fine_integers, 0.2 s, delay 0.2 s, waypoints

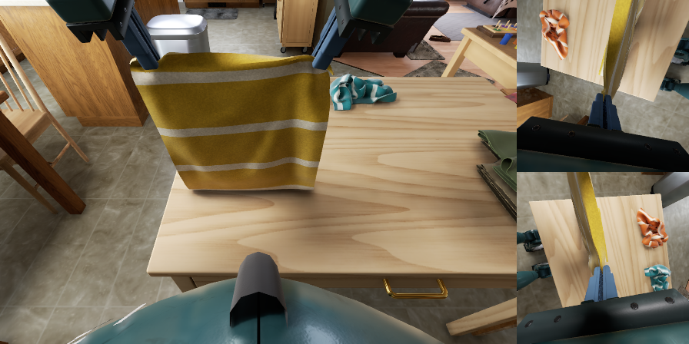R 449 -86 1138, 35 21 -91, 93 0 36, 3. L 450 150 1137, 36 -9 -93, -93 0 -36, 3. Base. Head 0 48. Camera 108 0 1282, 67 0 -74, 0 -100 0
44884,-8622,113836,20598,21401,6124,328,45016,15004,113699,-20328,20710,-4754,281,0,0,0,8,8372

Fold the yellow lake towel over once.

40854,-8639,109667,20922,21634,5727,0,41079,14988,109635,-20668,21006,-4266,22,56,-84,3,19,8365
